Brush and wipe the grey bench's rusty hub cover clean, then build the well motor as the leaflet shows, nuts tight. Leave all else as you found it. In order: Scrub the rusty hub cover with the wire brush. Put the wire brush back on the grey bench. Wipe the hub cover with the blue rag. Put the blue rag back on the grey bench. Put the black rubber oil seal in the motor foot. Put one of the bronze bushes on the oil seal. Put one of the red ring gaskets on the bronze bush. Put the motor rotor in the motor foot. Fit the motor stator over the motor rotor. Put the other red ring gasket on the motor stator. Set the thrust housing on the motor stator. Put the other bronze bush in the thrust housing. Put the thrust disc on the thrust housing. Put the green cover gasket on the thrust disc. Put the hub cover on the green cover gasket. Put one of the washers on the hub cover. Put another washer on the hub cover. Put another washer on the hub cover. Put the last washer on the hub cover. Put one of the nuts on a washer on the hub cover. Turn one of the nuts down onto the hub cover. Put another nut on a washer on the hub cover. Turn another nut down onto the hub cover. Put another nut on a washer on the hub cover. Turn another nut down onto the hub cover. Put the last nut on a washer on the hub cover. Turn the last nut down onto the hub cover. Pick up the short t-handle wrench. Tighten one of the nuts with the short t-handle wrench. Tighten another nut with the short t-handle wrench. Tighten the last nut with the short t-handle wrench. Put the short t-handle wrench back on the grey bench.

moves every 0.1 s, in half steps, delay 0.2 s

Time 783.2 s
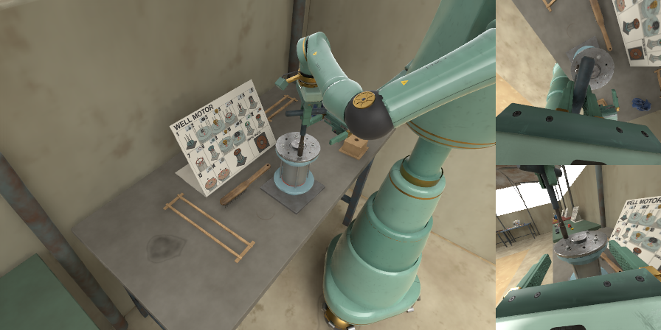C545 R565677472418504442442498582110e661627512 L545646446499600499488501599018e562590376

hold
L502498501500506500500
L502498501500514500500
L502498501500524500500
L500498500500534500500
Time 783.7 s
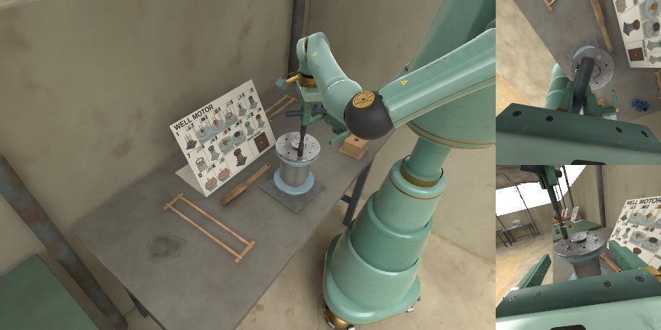C545 R565677472418504442442498582110e661627512 L545646446499600499491501600018e562590376

L500498500500542500500
L502498501500546500500
L502498501500548500500
L502498501500548500500
L502498501500548500500
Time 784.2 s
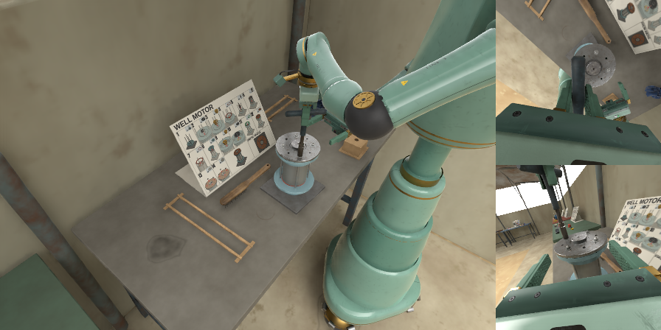C545 R565677472418504442442498582110e661627512 L546646447499600499520501598024e562590376

L502498501500548500500
L500498500500548500500
L500498500500550500500
L502498501500550500500
L502498501500548500500
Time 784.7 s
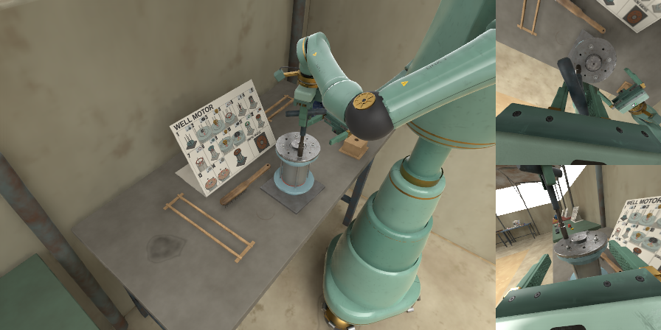C545 R565677472418504442442498582110e661627512 L546646447498600500549501587035e562591376

L502498501500544500500
L502498501500540500500
L502498501500534500500
hold
hold
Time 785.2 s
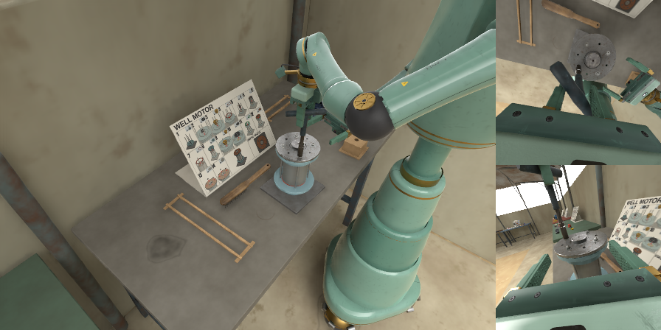C545 R565677472418504442442498582110e661627512 L546646447499600500563501578042e563591376

L502498501500518500500e504508501
L502498501500508500500
L502498501500496500500
L502498501500484500500
L502498501500476500500
L502498501500474500500
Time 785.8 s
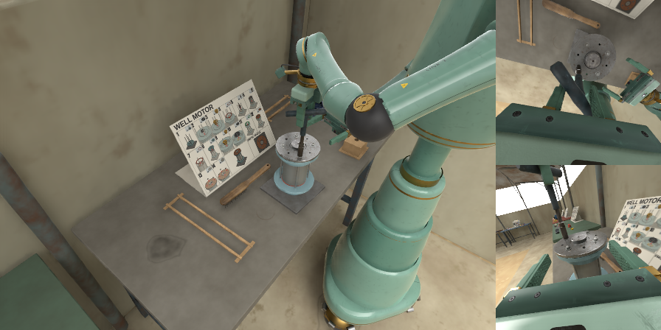C545 R565677472418504442442498582110e661627512 L545646447498600500558501582040e563592376

L502498501500474500500
L502498501500474500500
L502498501500472500500
L502498501500472500500
L502498501500472500500
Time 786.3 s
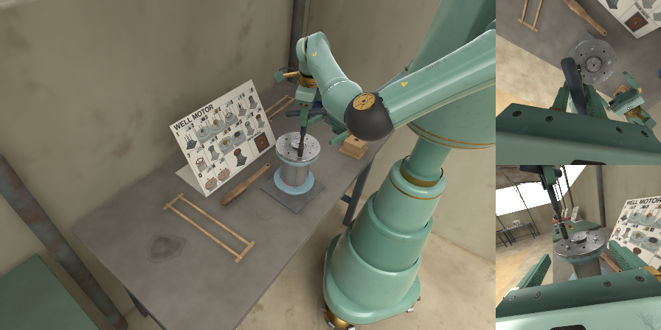C545 R565677472418504442442498582110e661627512 L545646447499600500531501595028e562591376

L500498500500472500500
L500498500500472500500
L501500498500472500500
L503500500500476500500
L503498500499482502500
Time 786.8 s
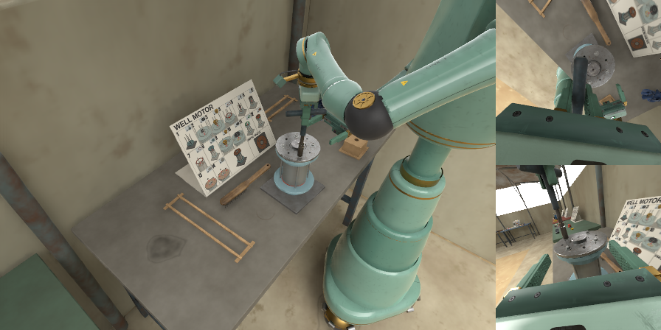C545 R565677472418504442442498582110e661627512 L545646447499600499501501600019e562590376

L502496501499492502500
L500492500500498500500
L500488500
L500480500
L502472501
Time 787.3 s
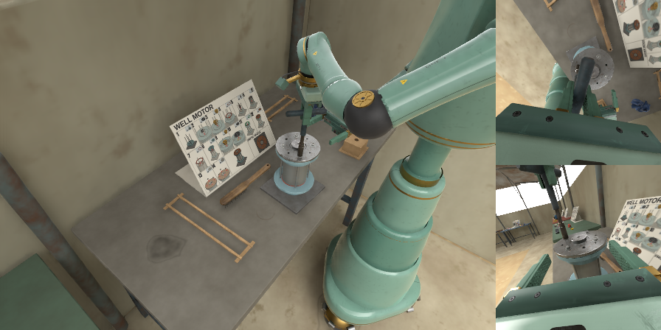C545 R565677472418504442442498582110e661627512 L545646446499600499489501599017e562590376

L502466501
L502468501
L501486498
L498494499498498499500
hold
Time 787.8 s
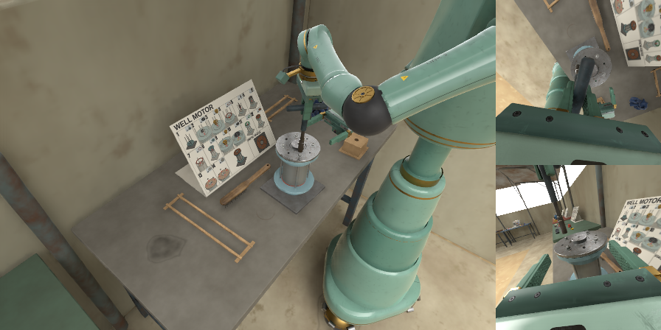C545 R565677472418504442442498582110e661627512 L546641447498600499489501599017e560587375

L503498500500498500500
L503498500
hold
hold
hold
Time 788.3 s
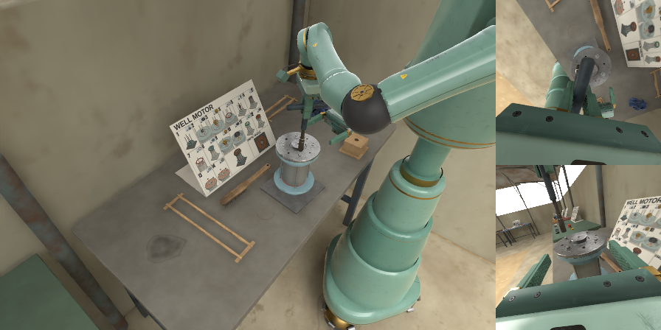C545 R565677472418504442442498582110e661627512 L545641446499600499488501599017e560587375

L500498500500498500500
L502498501
hold
hold
hold
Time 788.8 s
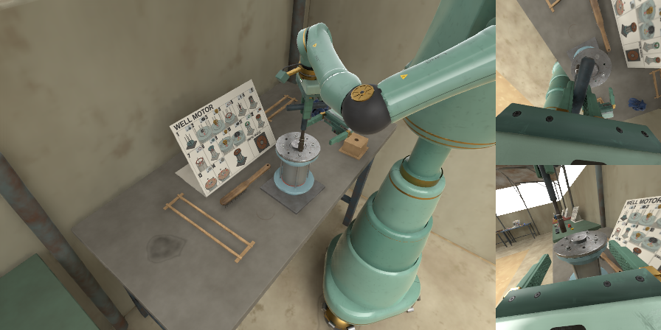C545 R565677472418504442442498582110e661627512 L545641447499600499487501599017e560587376

L498498503500496500500
L495498506500492500500
L489498512500486500500
L484498515500478500500
L481498519500472500500e501502523
L479500522500468500500
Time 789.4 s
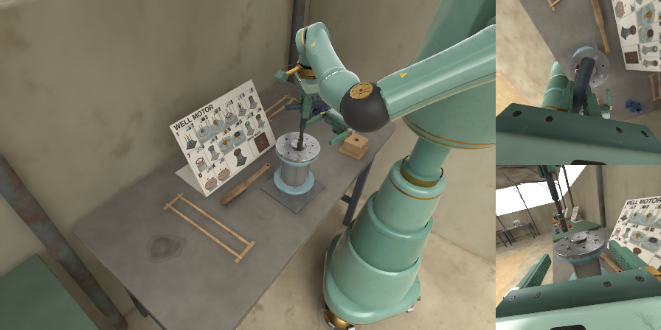C545 R565677472418504442442498582110e661627512 L544641448499600498479501598017e559586378

L478500524502466501500
L475498524500466503500
L475496524500466500500
L476498522500466500500
L479498522502470501500
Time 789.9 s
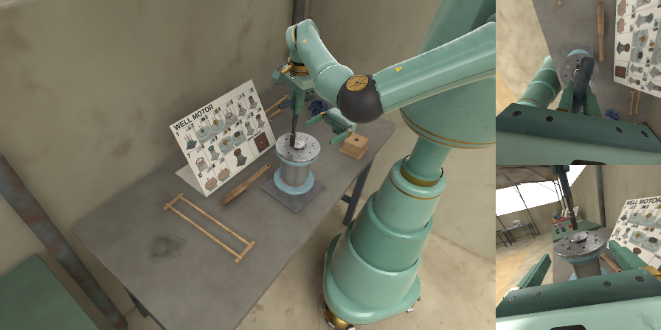C545 R565677472418504442442498582110e661627512 L538641454499600498452501588017e559585386

L483498517500476503500
L487498511500482500500
L492502507500488500500
L496506505
L500508500
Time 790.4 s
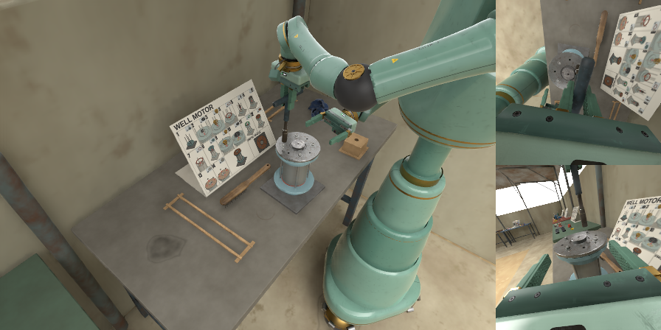C545 R565677472418504442442498582110e661627512 L533641459500600498433501574017e559584391

L501508498
L501508498
L500506500
hold
L502500501
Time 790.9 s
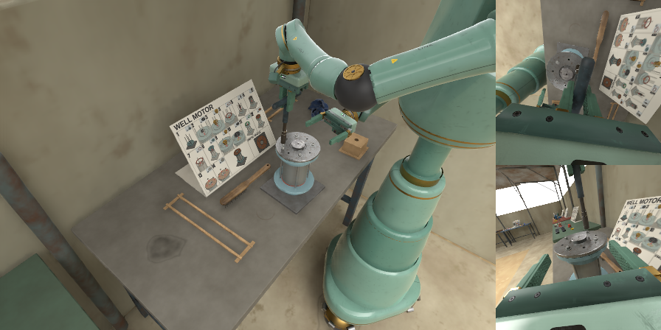C545 R565677472418504442442498582110e661627512 L533643459500600498432501574017e560586392

hold
hold
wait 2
L501500498
L501502496500498500500
hold
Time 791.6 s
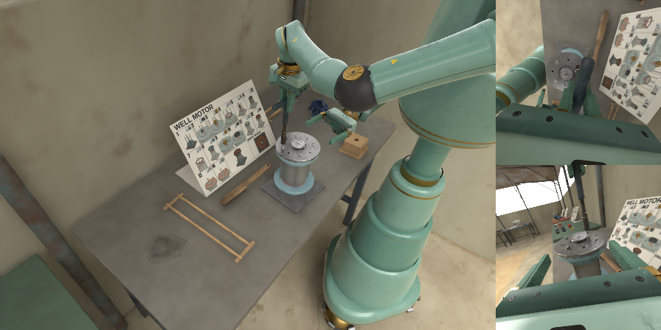C545 R565677472418504442442498582110e661627512 L533644459500600498432501574017e560586392

L501504498
L500504500
L500504500500502500500
L500502500500506500500
L500504500500512500500
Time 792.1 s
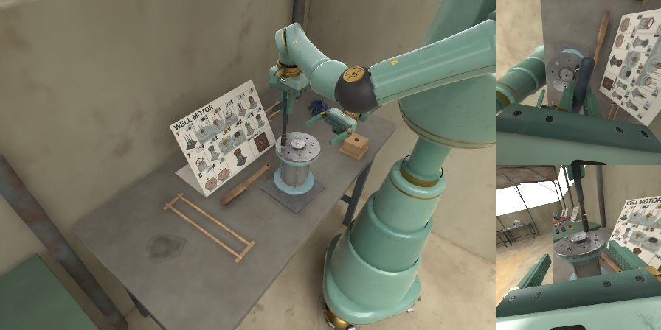C545 R565677472418504442442498582110e661627512 L533645458500600498432501573017e560586392

L500504500500514500500
L502504501500514500500
L503504500500514500500
L503504500500516500500
L501504498500516500500
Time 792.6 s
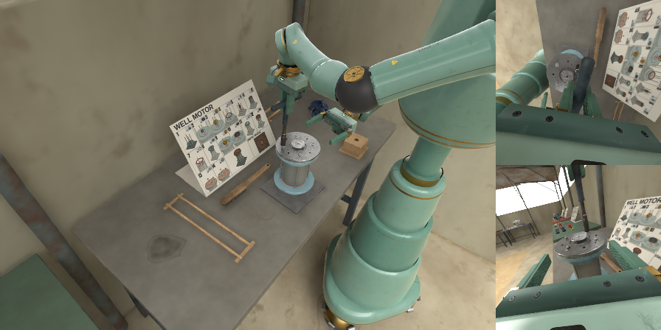C545 R565677472418504442442498582110e661627512 L533645459499600498441501581017e560586392

L501504498500514500500
L501504498500512500500
L503502500500510500500
hold
hold
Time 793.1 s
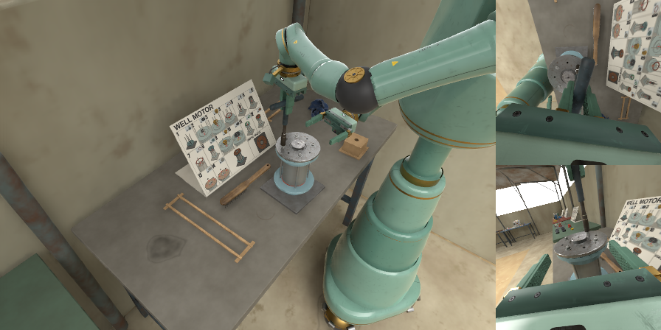C545 R565677472418504442442498582110e661627512 L533645459499600499451501587017e560587392

hold
L500504500498496499500
L500504500498492499500
L503504500500488500500
L503504500500488500500
L501504498501488498500
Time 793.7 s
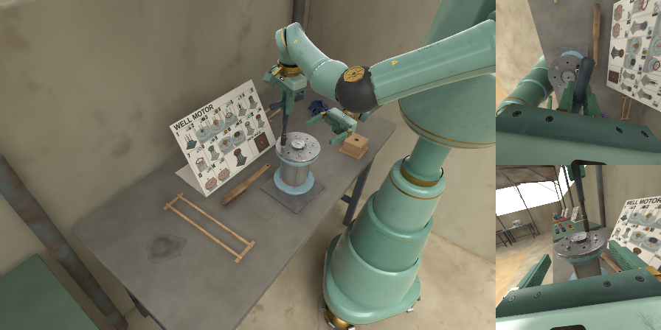C545 R565677472418504442442498582110e661627512 L533645459499600498448501585017e560586392

L501504498501490498500
L502504501500498500500
L502504501500506500500
L502504501500508500500
L500498500500508500500
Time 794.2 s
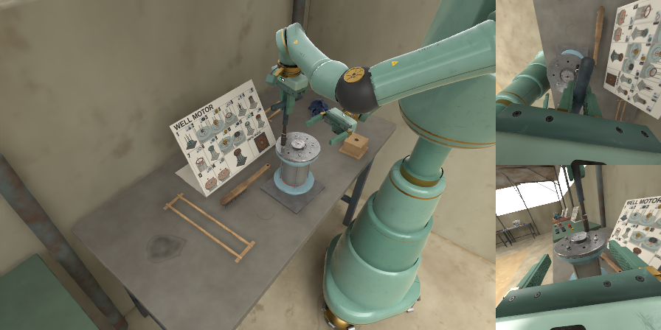C545 R565677472418504442442498582110e661627512 L533645459499600498443501582017e560587392

L501496498500506500500
hold
hold
hold
L502500501498506499500
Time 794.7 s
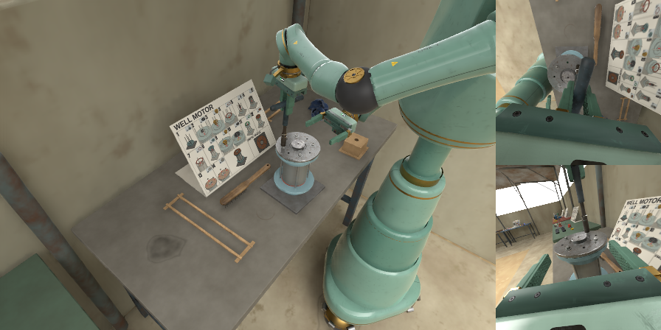C545 R565677472418504442442498582110e661627512 L533646459499600498447501585017e560587392

L502500501500514500500
L502500501500524500500
L501498498500530500500
L503498500500538500500
L503498500500544500500
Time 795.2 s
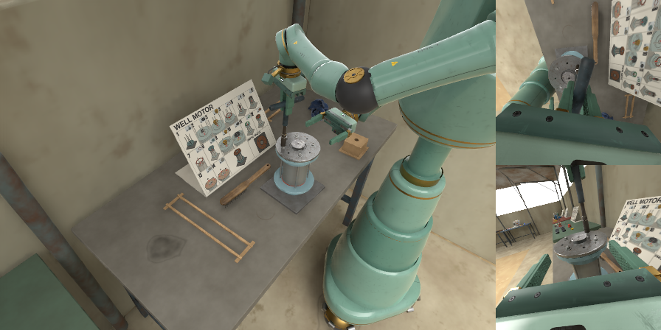C545 R565677472418504442442498582110e661627512 L533646459499600498458501591018e560587392

L503498500500546500500
L501500498500546500500
L500500500500546500500
L502500501500546500500
L503500500500546500500
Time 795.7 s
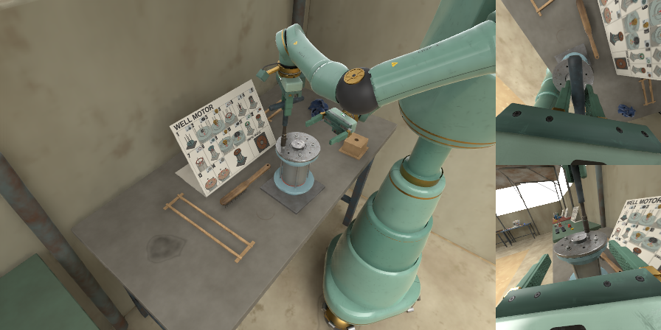C545 R565677472418504442442498582110e661627512 L533646459499600499489501599026e561587392

L501498498500544500500
L501498498500538500500
L501498498500532500500
L501498498500524500500
hold
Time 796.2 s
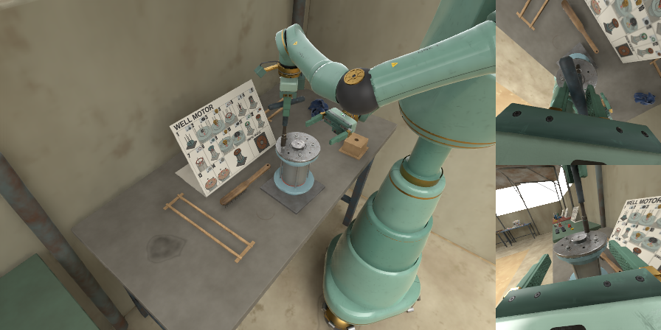C545 R565677472418504442442498582110e661627512 L533646459499600499513501599030e561587392

L503498500500516500500
hold
hold
L502498501500520500500
L500498500500526500500
L502498501500534500500
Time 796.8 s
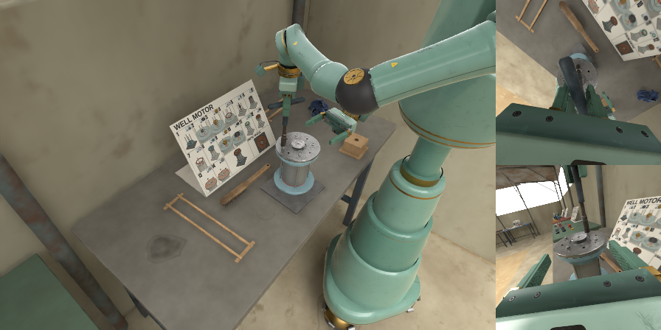C545 R565677472418504442442498582110e661627512 L533646459499600499517501599030e561587392

L502498501500544500500
L503498500500544500500
L503498500500536500500
L503498500500528500500
hold
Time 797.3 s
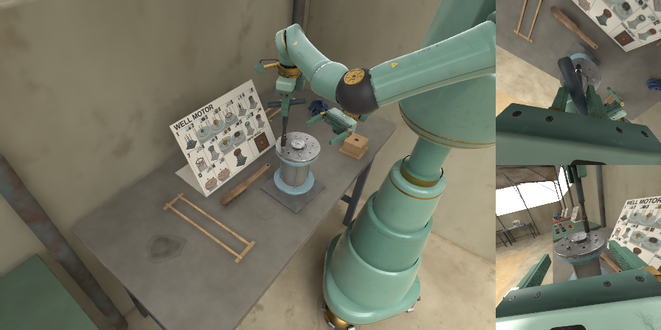C545 R565677472418504442442498582110e661627512 L533646459499600499536501593031e561588392

hold
L502498501500524500500
L502498501500532500500
L502498501500542500500
L500498500500548500500
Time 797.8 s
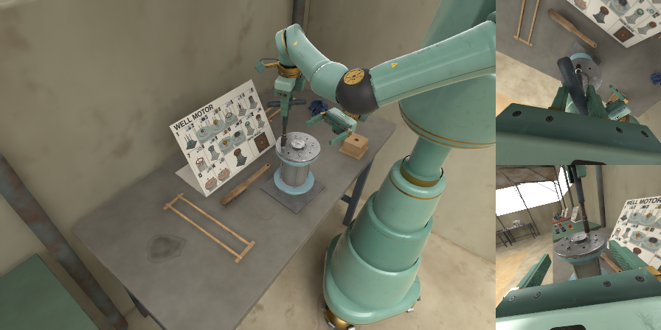C545 R565677472418504442442498582110e661627512 L533646459499600499544501590032e561588392

L500498500500546500500
L503500500500540500500
hold
L503498500500524500500
hold
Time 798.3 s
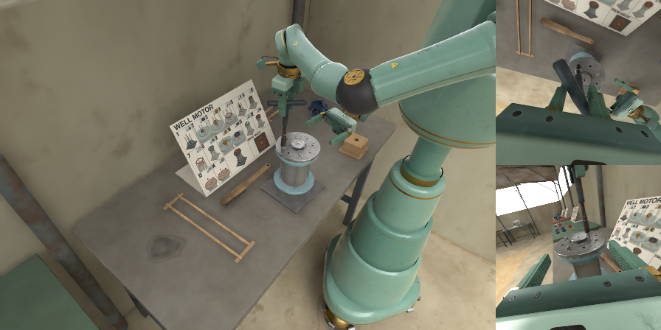C545 R565677472418504442442498582110e661627512 L533646459498600500561501580037e561588392

hold
L503498500500528500500
L503500500500534500500
L503500500500538500500
L503500500500538500500
L503500500500534500500
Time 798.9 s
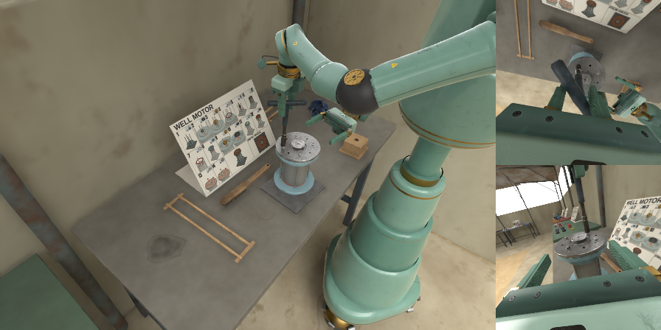C545 R565677472418504442442498582110e661627512 L533646459498600500565501576041e561588392

hold
hold
L503500500500532500500
L503500500500536500500
L503498500500538500500
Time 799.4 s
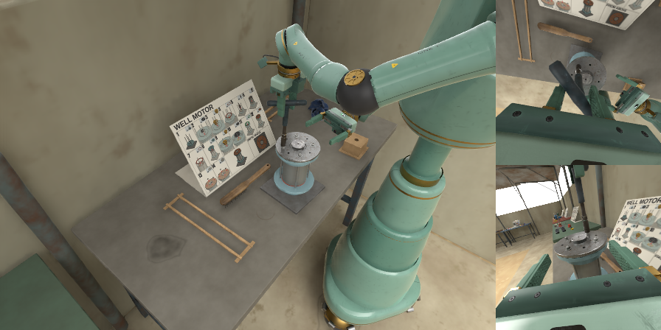C545 R565677472418504442442498582110e661627512 L533646459498600500568501573043e561588392

L503498500500538500500
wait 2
L503498500500524500500
L502498501500514500500
L503498500500500500500
L503498500500486500500
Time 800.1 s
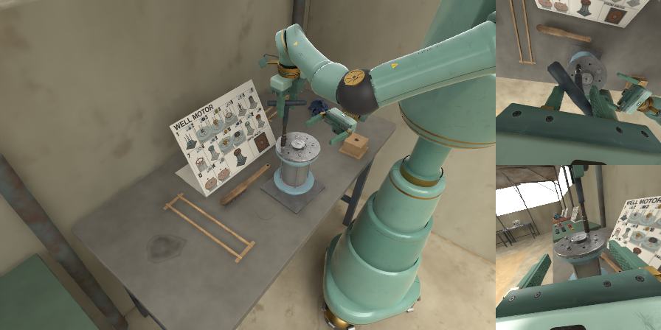C545 R565677472418504442442498582110e661627512 L533646459499600500571501571045e561588392

L500498500500476500500
L500498500500474500500
L500498500500472500500
L500498500500472500500
L500500500500472500500
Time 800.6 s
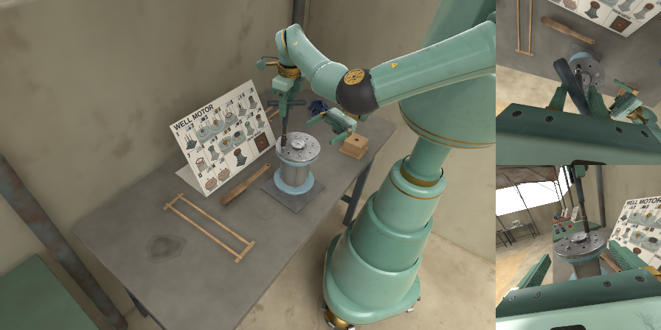C545 R565677472418504442442498582110e661627512 L533646459499600500552501585034e561588392

L503500500500470500500
L503500500500468500500
L501500498500470500500
L500500500500470500500
L500498500500470500500
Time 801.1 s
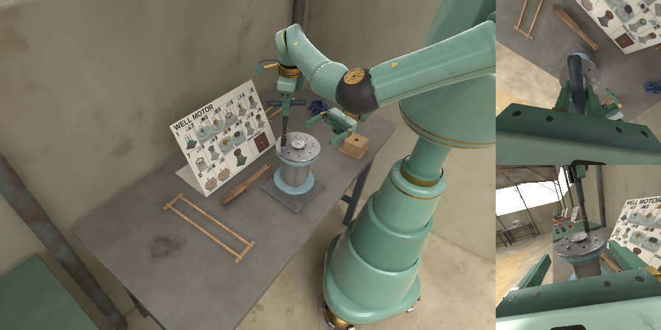C545 R565677472418504442442498582110e661627512 L533646459499600499522501598023e561587392

L500498500500474500500
L500498500500480500500
L501496498499490502500
L503492500499496502500
L500486500
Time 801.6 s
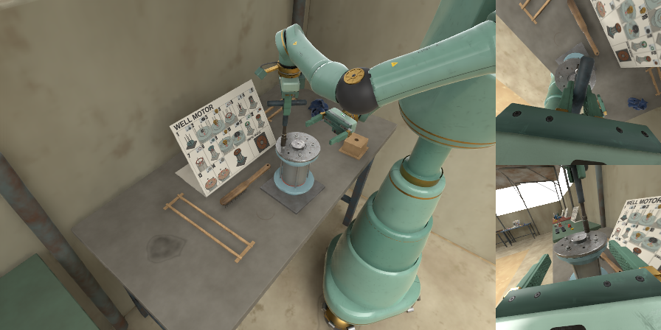C545 R565677472418504442442498582110e661627512 L533646459499600499497501600018e561587392

L500480500
L500474500
L502468501
L504464501500498500500
L514478498500494500500
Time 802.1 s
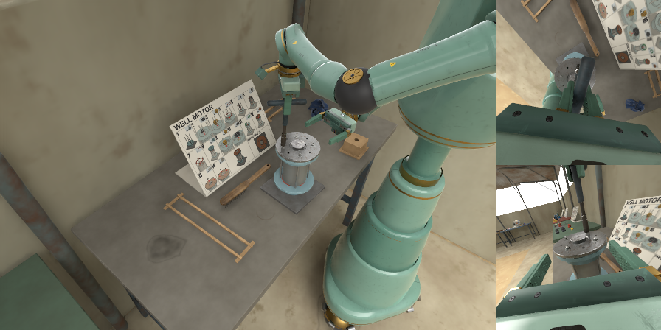C545 R564677472418504442442499582110e661627512 L533645459499600499496501600017e560586392

L518494499500486500500
L523500499500482500500
L533500499498476499500
L542500501500472500500
L544498500500470500500
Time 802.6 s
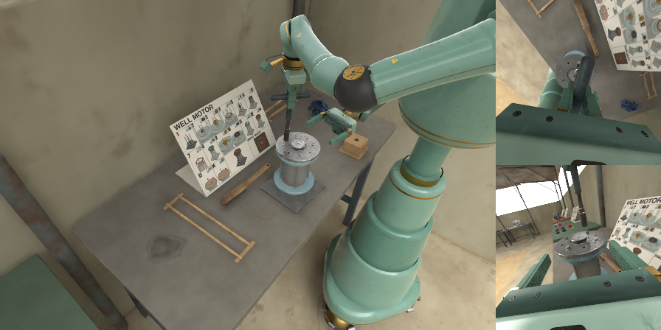C545 R565677472418504442442498582110e661627512 L537641459498600499485501599017e559585390

L546500499501468498500
L543498499500466497500
L544498500498468499500
L543498502500470500500
L540498502500470500500
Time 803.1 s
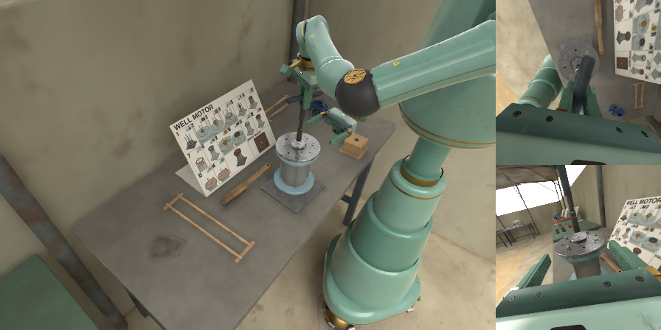C545 R565677472418504442442498582110e661627512 L548641459499600498457501590017e559585387

L534498500500474500500
L530498500500478500500e503506500
L520500500498484499500
L513502499498490499500
L507506500500494500500
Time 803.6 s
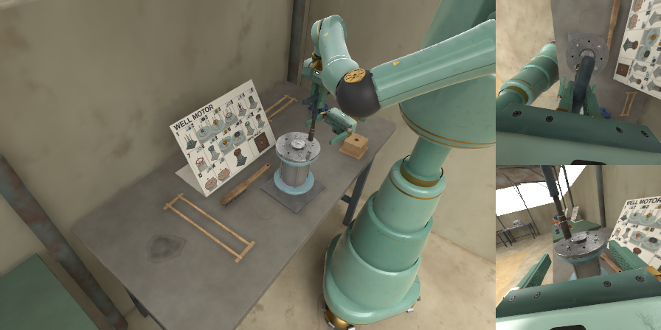C545 R565677472418504442442498582110e661627512 L557641459499600498437501578017e560586387

L504510501
L500510500501498498500
L500508500500498500500
L500506500
L500504500500498500500
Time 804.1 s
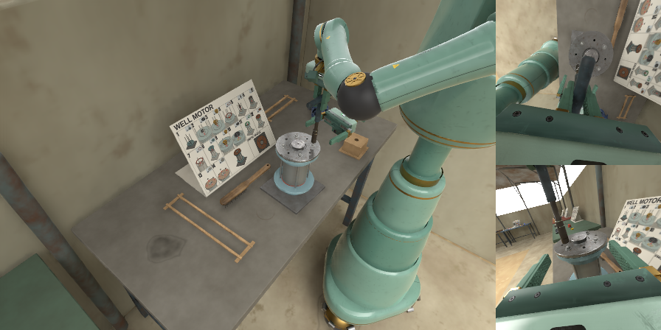C545 R565677472418504442442498582110e661627512 L558643459500600498434501575017e560588387

L500500500
hold
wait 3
L502500501
L503502500
L503504500
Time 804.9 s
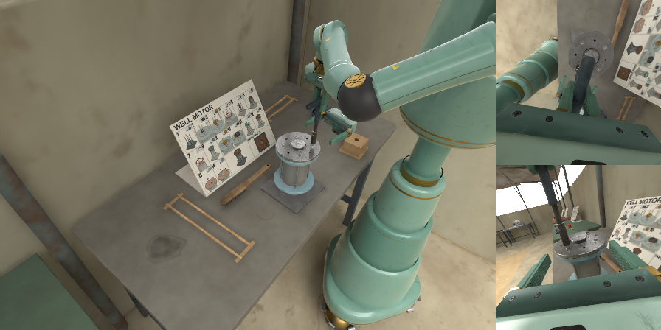C545 R565677472418504442442498582110e661627512 L558644459500600498433501574017e561588387

L500506500
L500506500
L500504500
L500502500502502501500
L500504500502506501500
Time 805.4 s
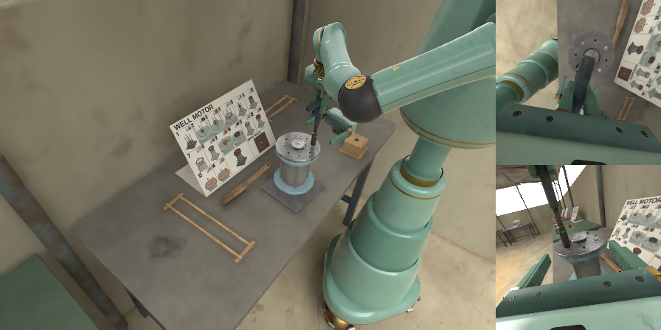C545 R565677472418504442442498582110e661627512 L558645459500600498433502574017e561589387

L500504500500508500500
L500504500500508500500
L500504500500508500500
L501504498500506500500
L501504498500506500500
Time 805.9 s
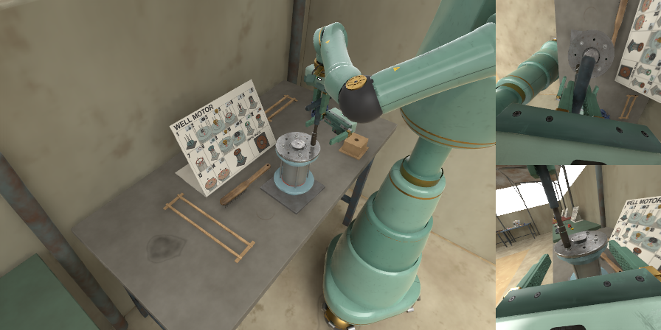C545 R565677472418504442442498582110e661627512 L558645459500600498437501578017e561589387

L501504498500508500500
hold
hold
hold
L503502500500496500500
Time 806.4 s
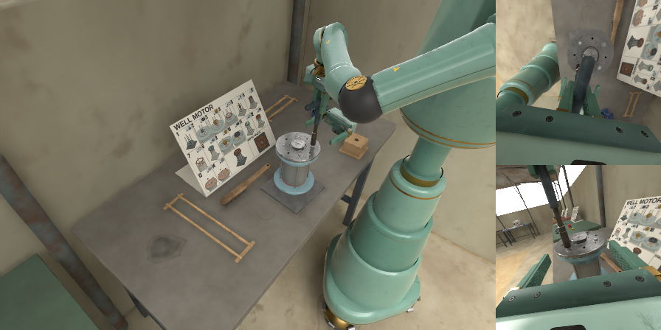C545 R565677472418504442442498582110e661627512 L558645459499600498441501581017e561589387

L503502500500492500500
L503502500500490500500
L502502501500490500500
L500502500500490500500
L500502500501492498500
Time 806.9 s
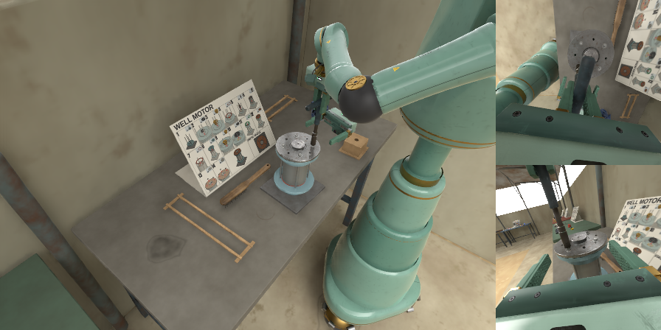C545 R565677472418504442442498582110e661627512 L558645459499600498437501577017e561589387

L500502500501498498500
L502502501500504500500
L503504500500508500500
L503504500500510500500
hold
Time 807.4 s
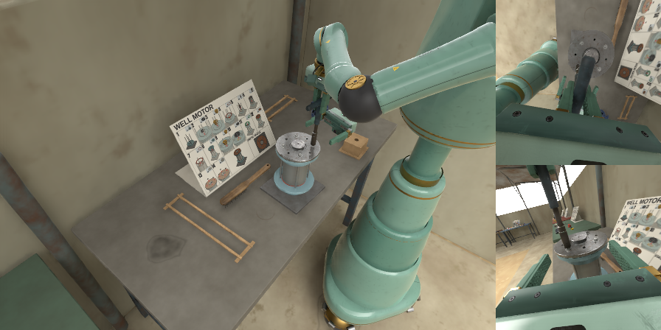C545 R565677472418504442442498582110e661627512 L558645459499600498436501577017e561589387

hold
hold
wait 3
L501496498
hold
hold
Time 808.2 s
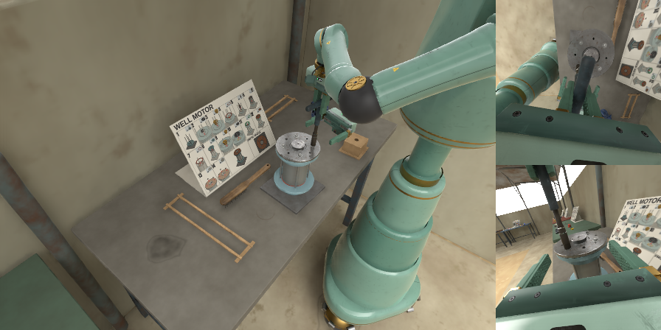C545 R565677472418504442442498582110e661627512 L558646459499600498438501579017e561589387

hold
L501500498498508499500
L501500498498516499500
L503500500498526499500
L503500500498534499500
L503500500498540499500
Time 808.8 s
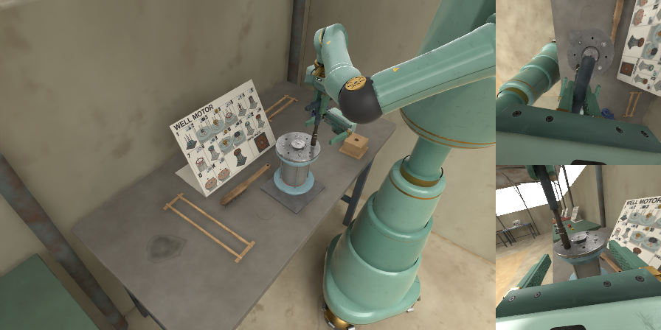C545 R565677472418504442442498582110e661627512 L558646459499600498445501583017e561589387

L503500500500546500500
L502500501500550500500
L501500498500550500500
L501500498500550500500
L503500500500550500500
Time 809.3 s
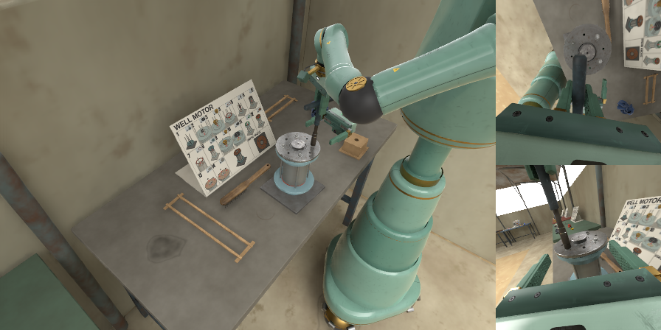C545 R565677472418504442442498582110e661627512 L559646459499600498474502597023e561589387

L503500500500550500500e506510499
L503500500500550500500
L503500500500544500500
L503500500500536500500
L503500500500526500500
